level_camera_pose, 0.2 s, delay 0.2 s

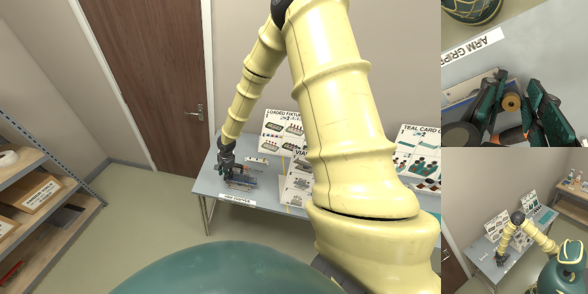R 27 665 495, 0 100 1, -59 -1 81, 32. Camera 749, 0 68 73, 100 0 0
R507666374500600501441499581032

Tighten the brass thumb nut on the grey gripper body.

R507666374500600501440499580000
